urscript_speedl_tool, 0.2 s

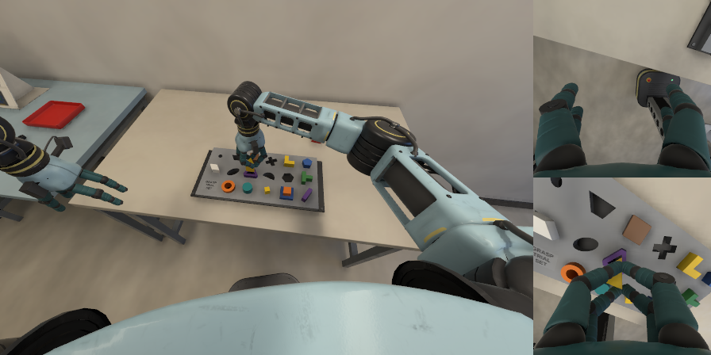R -47 471 379, 1 100 -1, 92 0 38, 0, tips 19 -5 129, 19 5 129, -19 5 130, -19 -6 130. L -434 396 201, 0 100 0, 99 0 13, 112, tips 19 66 131, 19 -66 131, -19 -66 131, -19 66 131. Base. Camera 560, 0 83 55, 100 0 0

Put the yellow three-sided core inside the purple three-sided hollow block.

speedl(in_tool([-0.004, -0.006, 0.016, 0.00, 0.00, 0.00]), a=5) # right
rq_move(255) # right
set_thumb([0.000, 0.000, 0.000]) # right
set_index([0.000, 0.000, 0.000]) # right
set_middle([0.000, 0.000, 0.000]) # right
set_ring([0.000, 0.000, 0.000]) # right
speedl(in_tool([0.000, 0.002, -0.001, 0.00, 0.00, 0.00]), a=5) # left
rq_move(0) # left
set_thumb([0.000, 0.000, 0.000]) # left
set_index([0.000, 0.000, 0.000]) # left
set_middle([0.000, 0.000, 0.000]) # left
set_ring([0.000, 0.000, 0.000]) # left
set_base([0.000, 0.000, 0.00])
